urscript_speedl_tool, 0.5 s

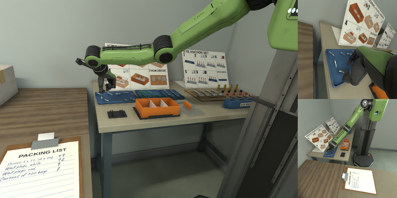R -187 306 786, -1 100 2, 37 -2 93, 7, tips 17 31 106, 18 63 108, 7 43 74, -10 40 66. Base. Camera 1156, 4 37 93, 99 -11 0

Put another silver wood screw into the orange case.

speedl(in_tool([0.000, 0.004, 0.001, 0.00, 0.00, 0.00]), a=5)
rq_move(235)
set_thumb([0.000, 0.000, 0.000])
set_index([0.000, 0.000, 0.000])
set_middle([0.000, 0.000, 0.000])
set_ring([0.000, 0.000, 0.000])
set_base([0.000, 0.000, -0.005])
